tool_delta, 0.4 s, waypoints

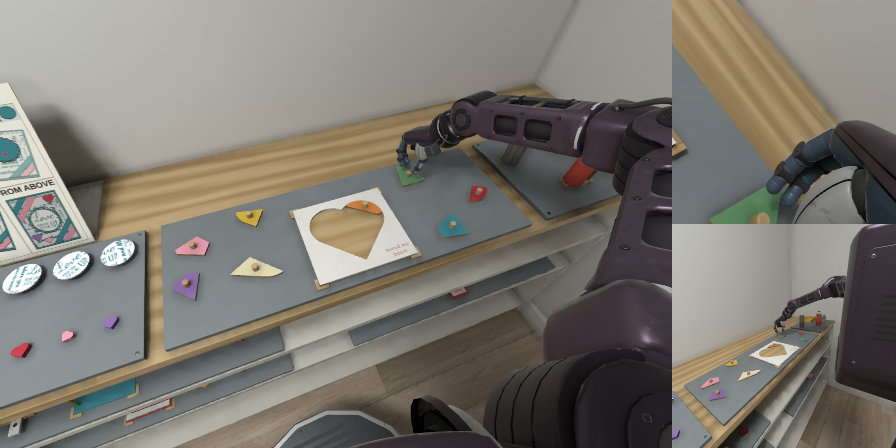R 167 470 535, 0 100 0, -56 0 83, 22, tips 13 22 105, 20 56 105, 5 56 105, -9 33 56, -18 33 50. Base. Head -22 52. Camera 526, 0 79 61, 100 0 0

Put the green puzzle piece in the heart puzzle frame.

R496501513500500496499t500500500i500500500m500500500r500500500l500500500 B500500500
